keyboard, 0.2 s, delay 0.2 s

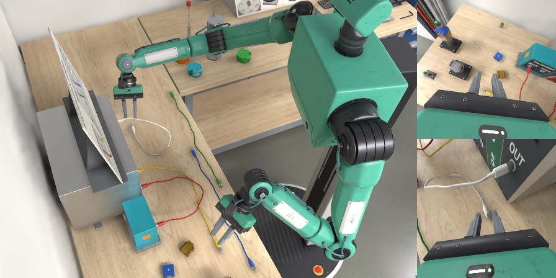R -262 1265 1095, 6 84 -54, -99 -2 -13, 25. L 72 1151 533, -49 78 -39, -62 0 78, 25. Base. Camera 1327, 3 79 61, 100 -4 0

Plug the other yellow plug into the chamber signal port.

R> f1 s1 q1
